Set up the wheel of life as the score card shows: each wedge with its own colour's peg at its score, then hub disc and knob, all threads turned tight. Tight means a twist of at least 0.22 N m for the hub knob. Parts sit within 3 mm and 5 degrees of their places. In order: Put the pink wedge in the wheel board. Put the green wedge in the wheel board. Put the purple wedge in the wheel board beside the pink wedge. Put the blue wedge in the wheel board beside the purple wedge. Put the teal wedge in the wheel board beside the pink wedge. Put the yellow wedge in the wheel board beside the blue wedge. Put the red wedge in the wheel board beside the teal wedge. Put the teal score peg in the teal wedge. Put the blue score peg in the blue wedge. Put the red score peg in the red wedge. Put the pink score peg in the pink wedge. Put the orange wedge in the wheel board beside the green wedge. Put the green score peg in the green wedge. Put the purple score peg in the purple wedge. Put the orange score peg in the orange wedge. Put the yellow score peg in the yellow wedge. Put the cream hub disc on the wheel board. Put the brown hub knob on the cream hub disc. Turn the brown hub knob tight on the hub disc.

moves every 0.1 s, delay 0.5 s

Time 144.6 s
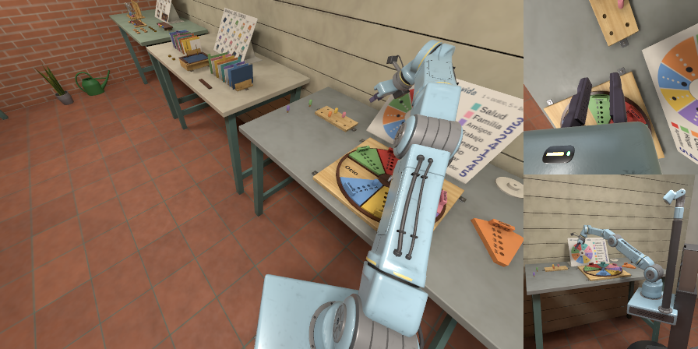C550 R613599431480583551593500536027e588571332

R496541531513516499500
R497541521511513498500
R499536512508510498500
R500529506506507498500
R500516502503504499500
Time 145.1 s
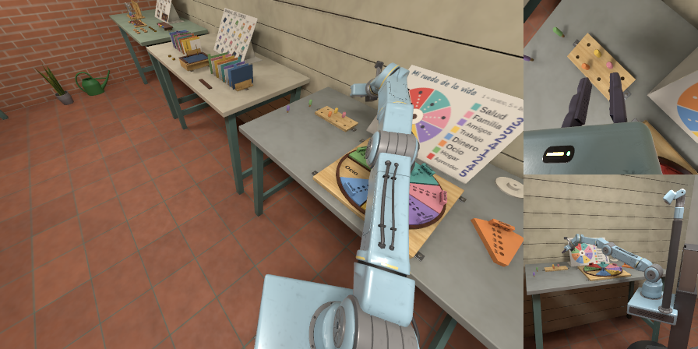C550 R610611457501565576600500499027e581589343

R500505500
hold
hold
R500508499
R500515498501500500500
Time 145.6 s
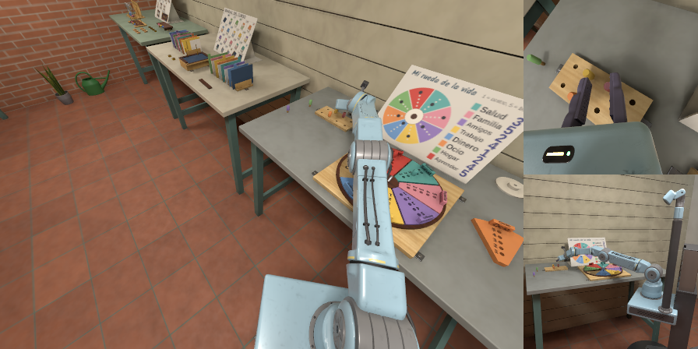C550 R608631467520551584597500477027e574598347

R501517499
R500515500
R499512500
R498509500
R498505500
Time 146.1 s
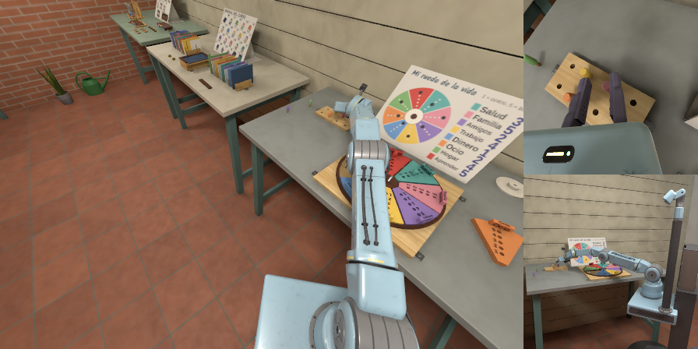C550 R608633467521550584597500476027e573598347

hold
hold
hold
R500500500500501500473
hold
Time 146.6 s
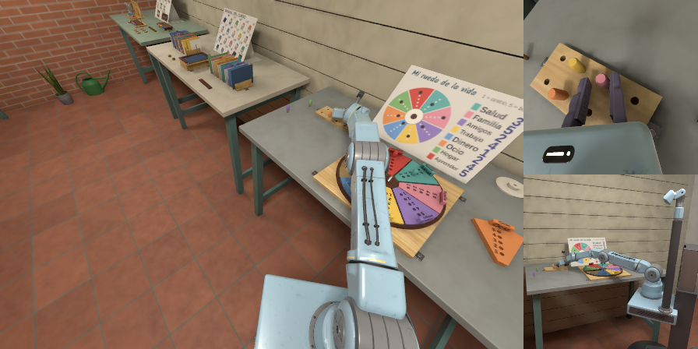C550 R608640467521550584597500476027e573600347

hold
hold
R500498500
R500488499
R499476496500501499500
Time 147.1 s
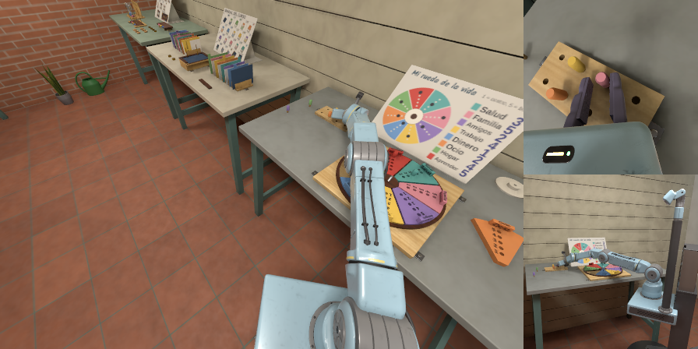C550 R608641467522549584597500475021e573600347

R495478489500503500500
R492487482500505500500e480458491
R491492478500505500500e478460491
R489493474500506500500
R488496467499509500500
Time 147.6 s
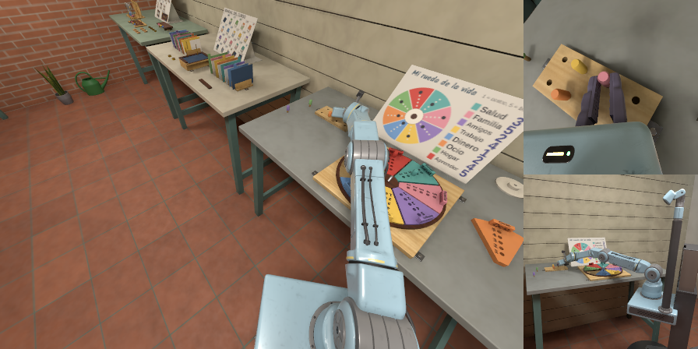C550 R608638467522549584597500475014e572598347

R485499461499511500500e471462484
R483500457500512500500e473463482
R483502454500513500500e471467482
R482502458500511500500e472474484
R485506464499509500500e477482487
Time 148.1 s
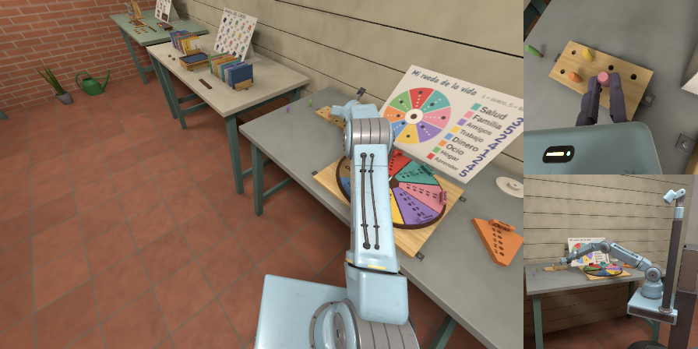C550 R603631456530549582594500466014e564578343

R491511475499506500500
R494514486500504500500
R497510495
hold
hold
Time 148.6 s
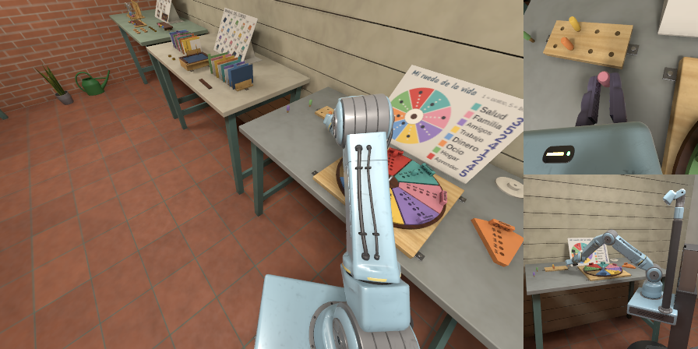C550 R593631433546549574585500447014e550559333

R500501500
R500505500
R500509500501500499500e507504504
R500510501e510505504
R501510500e509505503
R500508500e505504503
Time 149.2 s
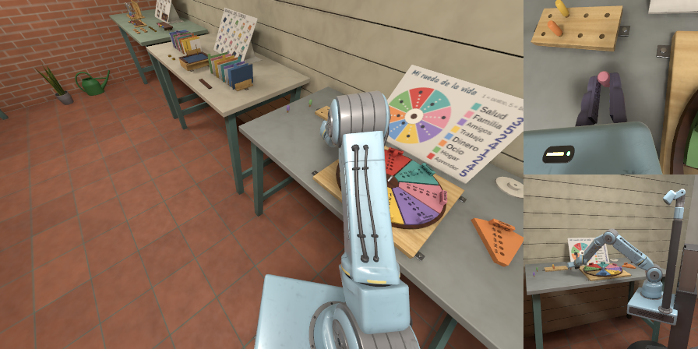C550 R591635428550549572582500443014e547557332

R500506500e503503502
R500504500e504502501
Re505501501
hold
R500500500
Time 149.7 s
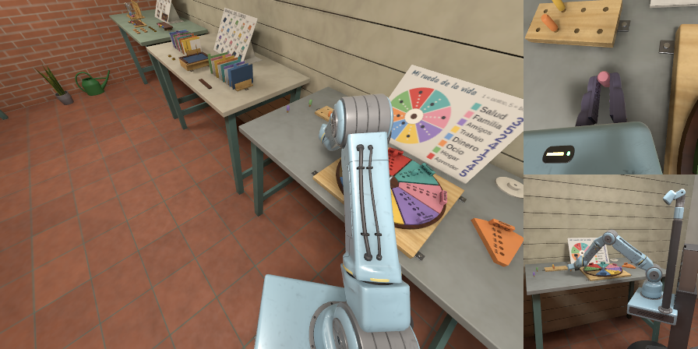C550 R591640428550548572582499443014e550559333

hold
hold
R500500500500500500512
hold
hold
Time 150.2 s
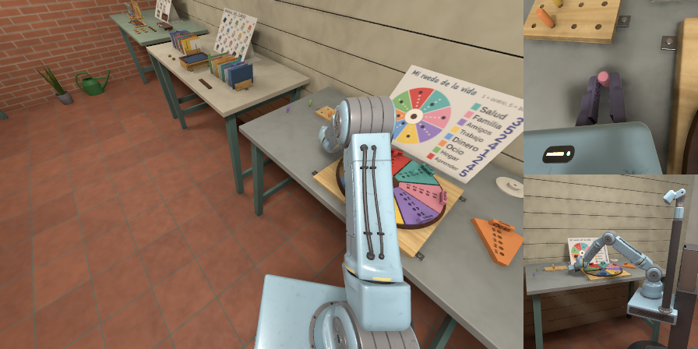C550 R591642428550548572582499443014e552560334

hold
R500498500
R500486500499499500500
R501474500498498501500
R501480500495495503500e506485489
R501493501491492505500e509491493
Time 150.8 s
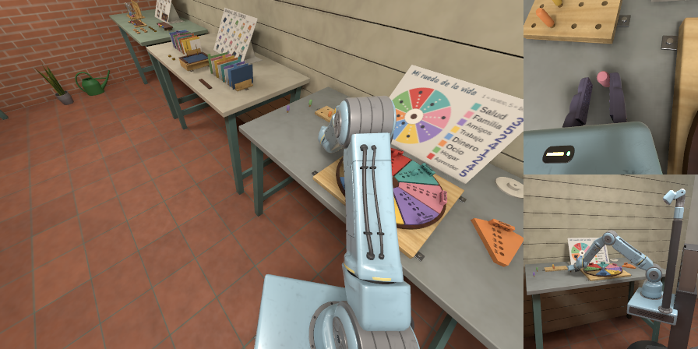C550 R591642428550548572582499443026e552560334

R502500501489491506500
R500501501489490506500
R500500502489489506500e476508506
R500499502488488506500
R500499501486488505500e492511508
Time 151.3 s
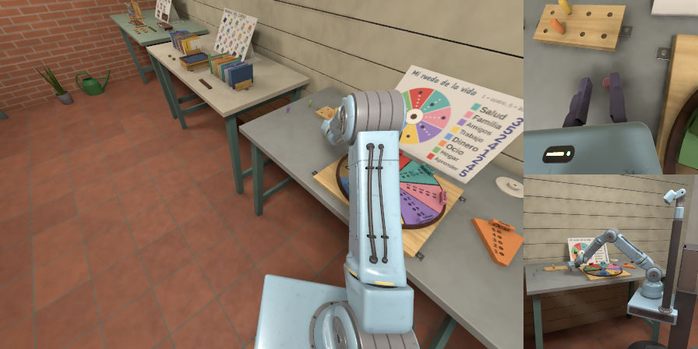C550 R592634428545554572585499448026e552555331

R501500500485488505500e507509507
R501502500484487505500e519510507
R501501501481485504500e527514509
R502501502479484503500e530520512
R502500501481485502500
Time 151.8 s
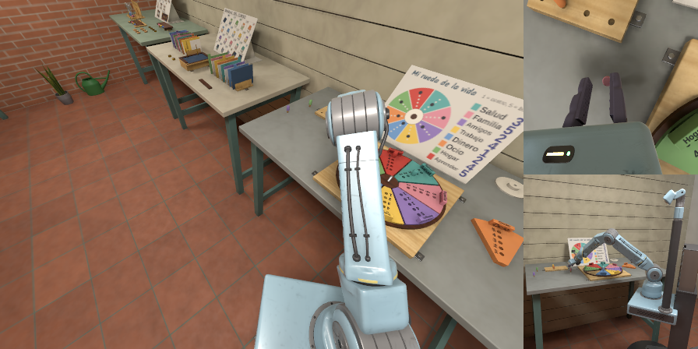C550 R592634429524572565594499467026e546557332

R501500500486488501500
R500500500492494500500
hold
hold
hold
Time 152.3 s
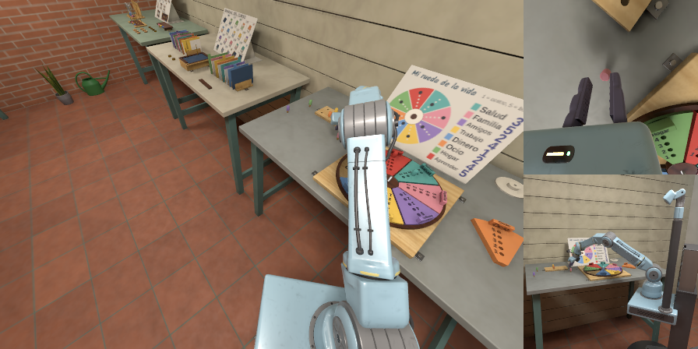C550 R593635429504592540600499493026e555564337

R500508502500500501500
R499516502501499501500
R500519502
R499515500500500500500
R499513500
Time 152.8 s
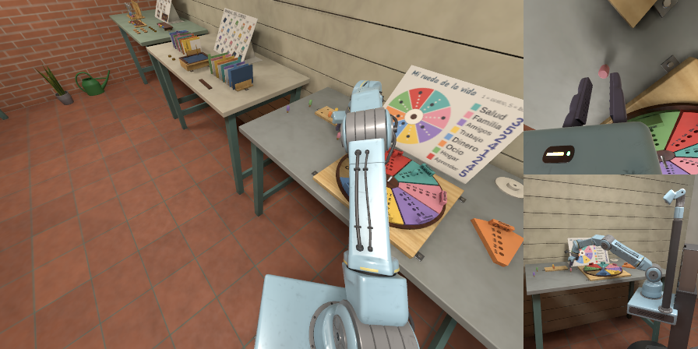C550 R593634429500595531600499502026e560570340

R497510500
hold
R499501500
hold
hold
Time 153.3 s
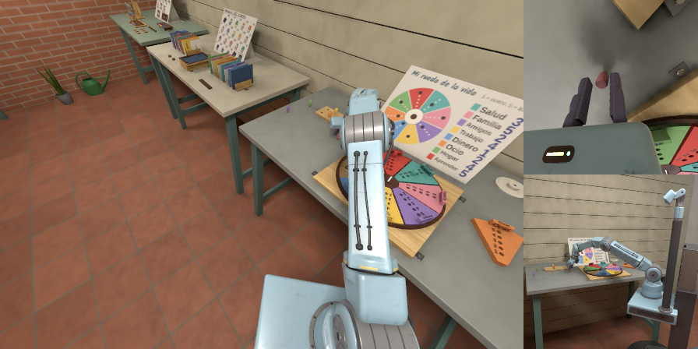C550 R592642430500595531600500502026e560573341

R500500500500500500473
hold
hold
hold
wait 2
R500492499500499500500
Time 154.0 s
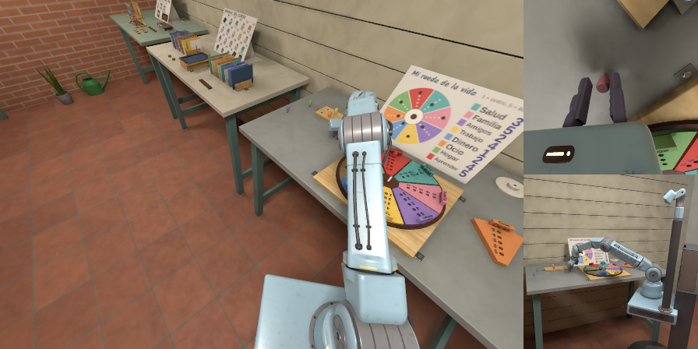C550 R592644430500595531600500502026e560574342

R501478498500498500500
R507468490500496500500
R516467478500492500500
R523475467500489500500
R527484460500487500500
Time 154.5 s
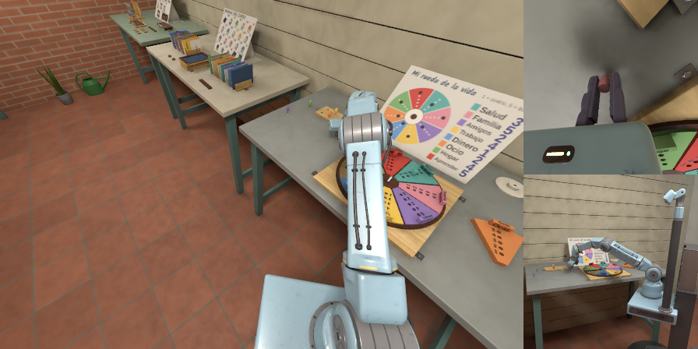C550 R592644430500595531600500502014e560574342

R529492458499486501500
R530496457499485501500
R530499456500484500500
R529500456500483500500
R530501456499483500500
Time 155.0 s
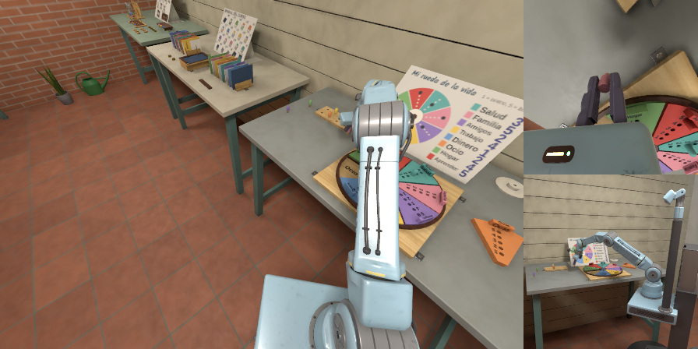C550 R598630421496595531599499514014e563562334

R531501456499483500500
R530500455499483500500
R529500456499483500500
R530500456500483500500
R531500455500484500500e526496476
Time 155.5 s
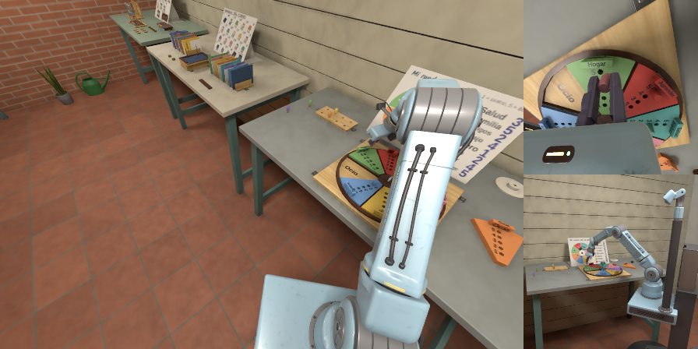C550 R613628397487595529591499542014e576548321

R530500455499485500500
R530500456499486500500
R528501458500487500500
R527501460500489500500
R521505469500493500500
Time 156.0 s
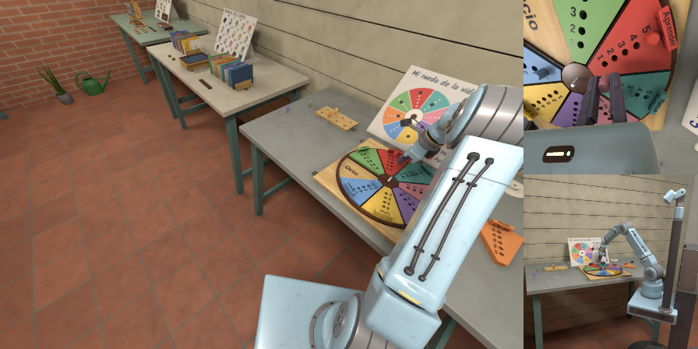C550 R629628373479595523573499568014e589543308

R511515484499497500500
R504518495499499500500
hold
R500501499
hold
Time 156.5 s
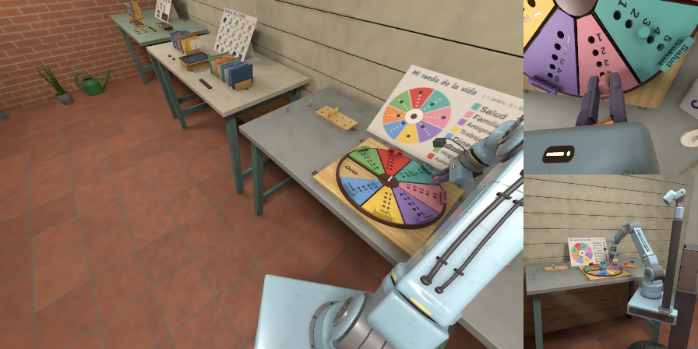C550 R645628349474595517553499585014e600541296

hold
R499502500500500501500
R499505500501500501500
R499506500
R500505499
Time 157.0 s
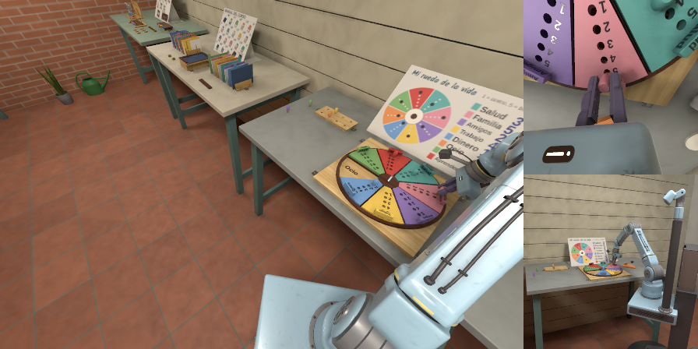C550 R648633345474595515550500586014e603543296

R500506500
R500507500
R500507500
R500507500
R500506500
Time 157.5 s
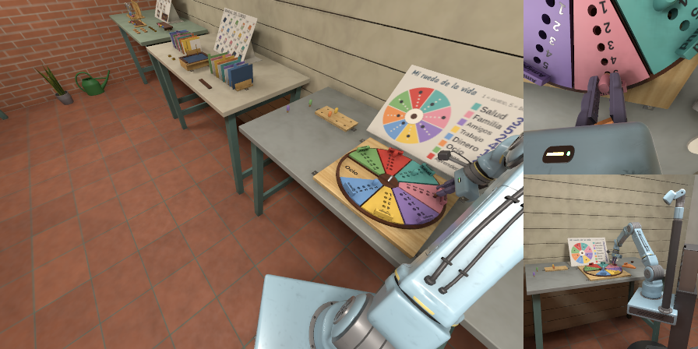C550 R647634344473595516551500586014e604544296

R500503500
R500501500
hold
hold
R500500500500500500510
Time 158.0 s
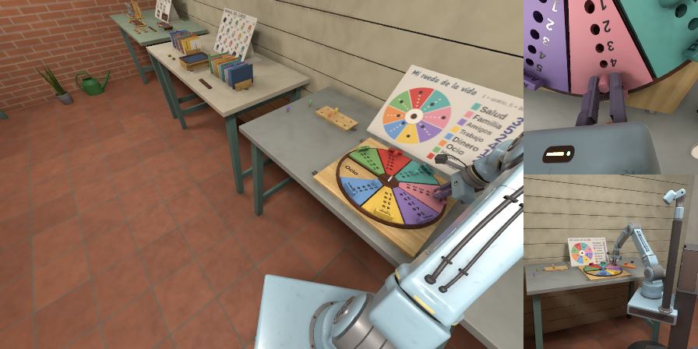C550 R647638344473595516551500586014e605545297

R500500500500500500509
hold
hold
R500498500
R500486500
R502472500
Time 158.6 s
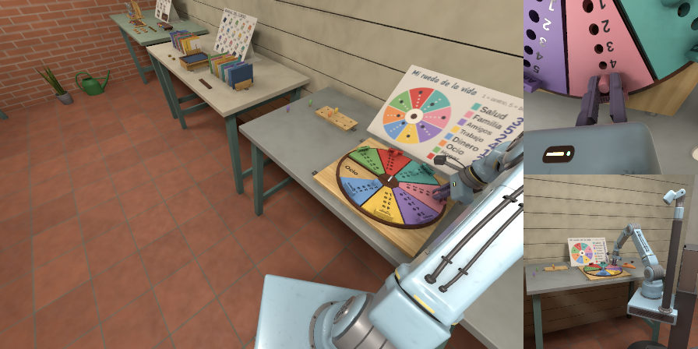C550 R647639344473595516551500586015e605545297

R508463496
R516464490
R528475482500501501500
R538488476500502501500
R544498473500502501500
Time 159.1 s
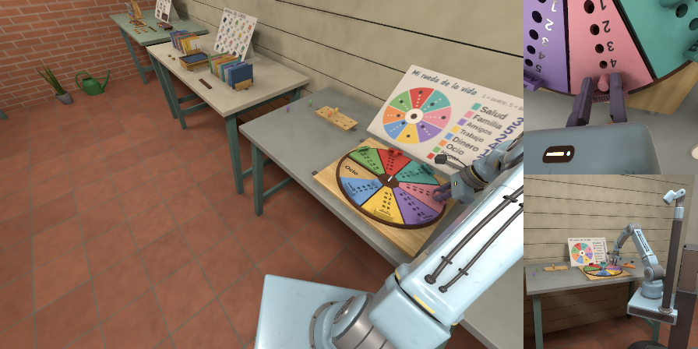C550 R647637344473595516551500586023e604545296

R543502473501502501500
R542507473
R542511474501502501500
R537517477
R530522481500501500500
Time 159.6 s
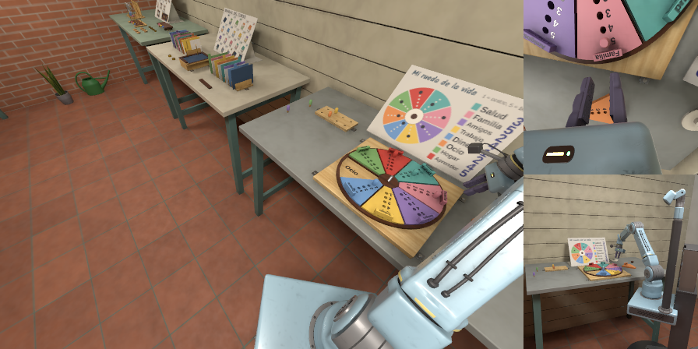C550 R659622337473595517552500585023e607543291

R519524488500501500500
R510522494
R503514498
hold
hold
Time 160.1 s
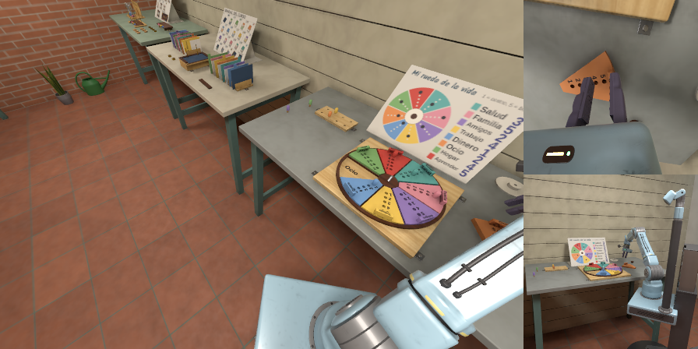C550 R681626323471594519554500584023e622555286

hold
R500507500
R500514500500501500500
R500517500
R500515500
